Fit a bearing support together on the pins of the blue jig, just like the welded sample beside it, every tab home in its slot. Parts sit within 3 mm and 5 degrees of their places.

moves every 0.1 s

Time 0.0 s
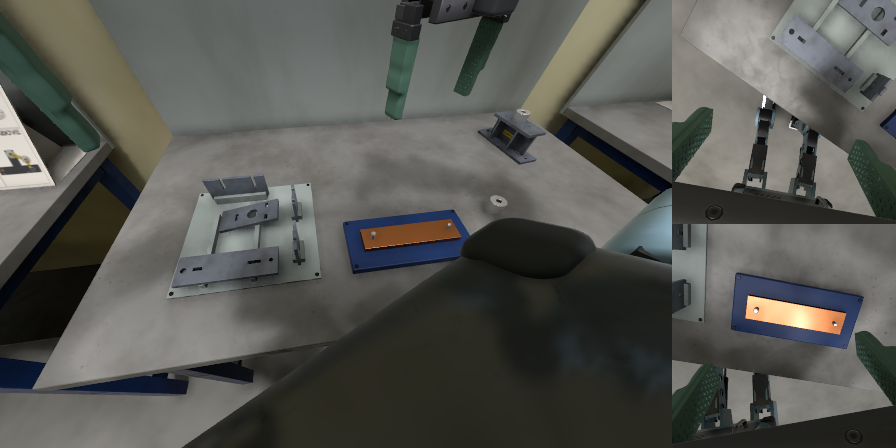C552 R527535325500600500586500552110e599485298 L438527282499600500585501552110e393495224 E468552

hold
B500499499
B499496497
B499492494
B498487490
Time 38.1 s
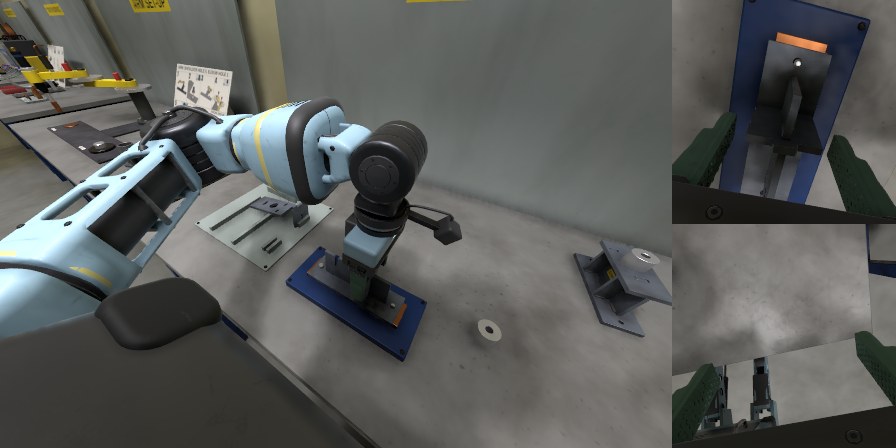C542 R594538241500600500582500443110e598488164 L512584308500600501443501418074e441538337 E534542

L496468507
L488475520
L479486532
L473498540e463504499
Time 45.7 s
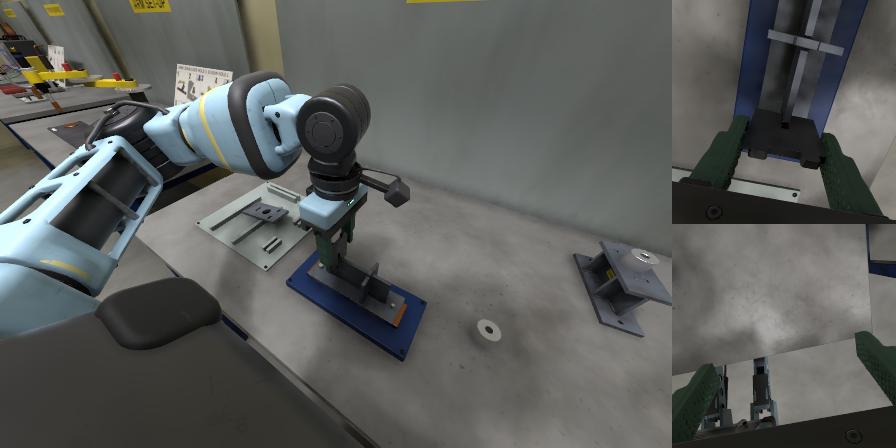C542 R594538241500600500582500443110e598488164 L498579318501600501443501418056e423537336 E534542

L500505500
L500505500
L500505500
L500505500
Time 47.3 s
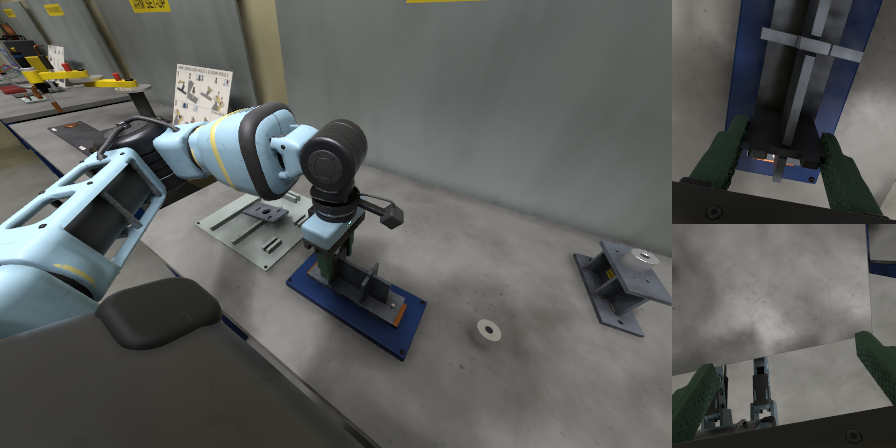C542 R594538241500600500582500443110e598488164 L498588318501600501443501418056e423542336 E534542

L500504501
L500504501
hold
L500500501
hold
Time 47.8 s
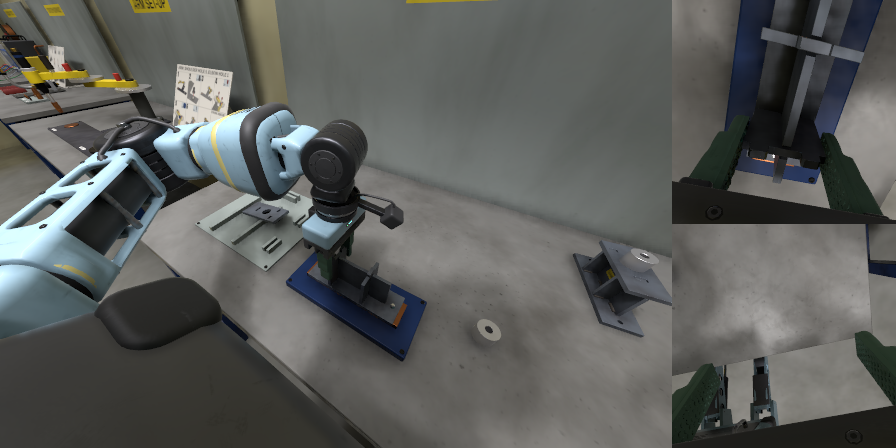C542 R594538241500600500582500443110e598488164 L498588318501600500443501418056e423542336 E534542

hold
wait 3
L500500500500500500518
hold
hold
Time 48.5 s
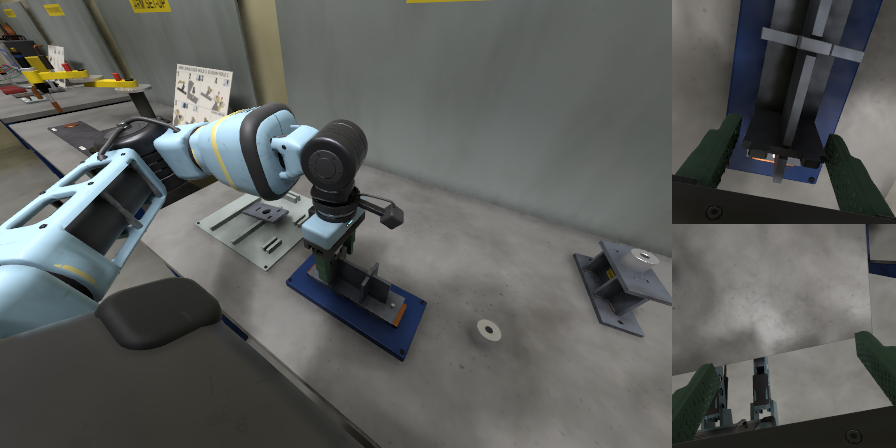C542 R594538241500600500582500443110e598488164 L498588318500600500443500418073e423542336 E534542

hold
L500500500
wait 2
L500492500
L500483500
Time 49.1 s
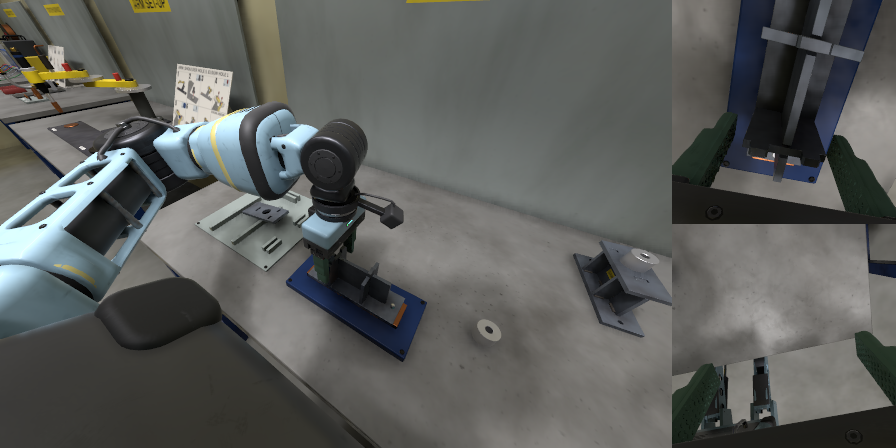C542 R594538241500600500582500443110e598488164 L498588318500600500443500418074e423541336 E534542

L498473502500497500500
L495468506500491501500
L489474513500480502500
L484485520499470502503
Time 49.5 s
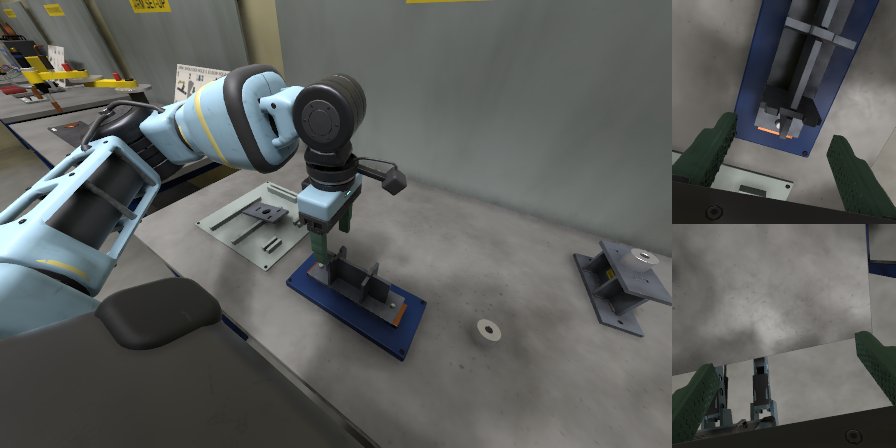C542 R594538241500600500582500443110e598488164 L495576321499600501456500410074e421536336 E534542

L480496525499464502500e480495494
L479503527499463502500
L480506527500462502500
L480507526500462503500
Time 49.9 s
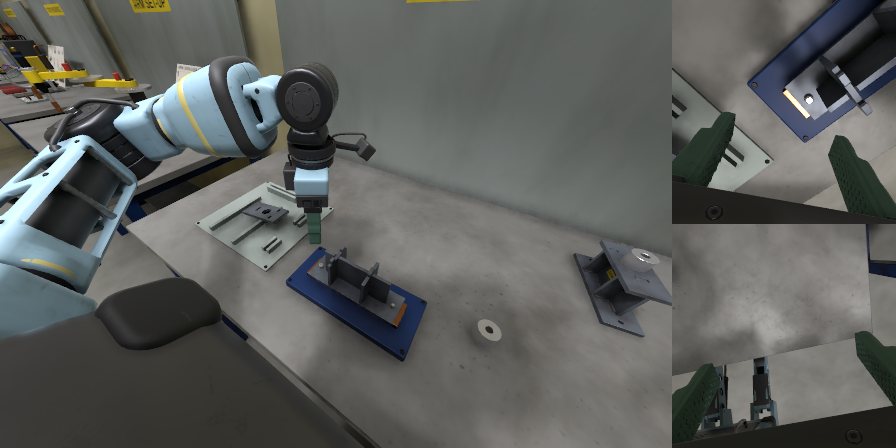C542 R594538241500600500582500443110e598488164 L487575333497600498510499400077e413536333 E534542

L480507526499462503500
L480507526499462502500
L479507526499462502500
L479507526499462503500e486501495
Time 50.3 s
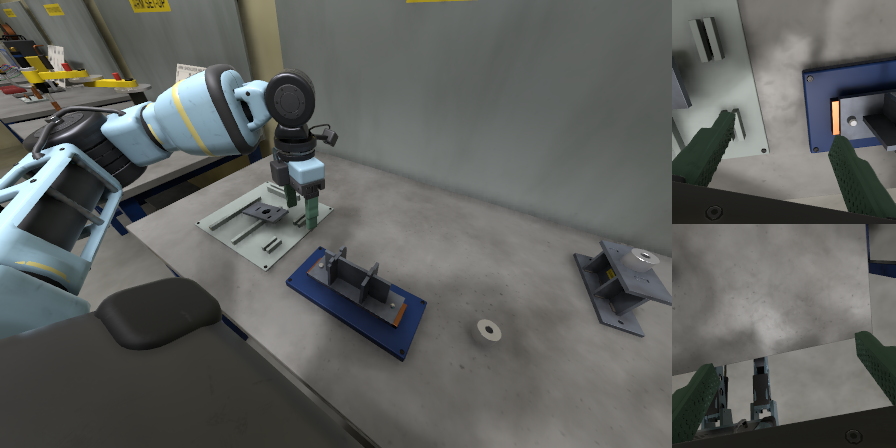C542 R594538241500600500582500443110e598488164 L478578344495600495562499422077e406538331 E534542

L480507526499462502500e488500495
L481506526499462501500e488502495
L481507525498462500500e488504495
L481506526497462500500e489503495
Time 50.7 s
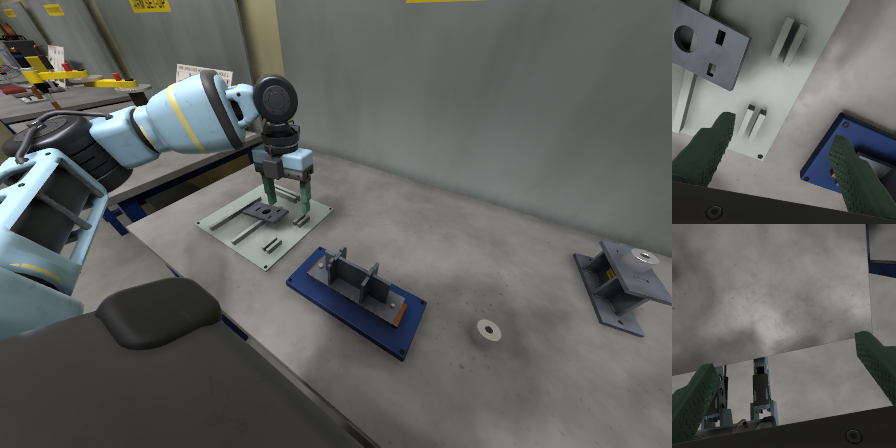C542 R594538241500600500582500443110e598488164 L469582355498599490595499468077e401539329 E534542

L481506526497462500500
L482506526498462499500
L482507527498462499500
L481506527498462500500
